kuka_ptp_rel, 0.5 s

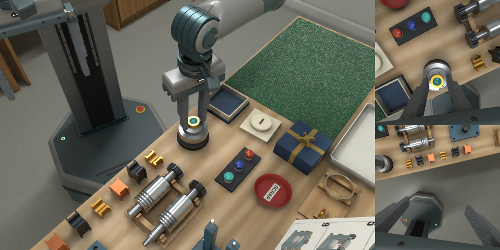R joints 107 34 -82 113 -70 100 -98, 506 -131 268, 0 0 -100, 0 -100 0, 128. L joints 85 34 -84 107 -93 94 -105, 580 140 77, 0 0 -100, 5 -100 0, 40. Torso joints 678. Base. Camera 1026 -111 698, -55 29 -78, 47 88 0

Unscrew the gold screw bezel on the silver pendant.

L: PTP_REL {A1 0.04, A2 0.04, A3 -0.02, A4 -0.06, A5 0.11, A6 -0.04, A7 -18.44}
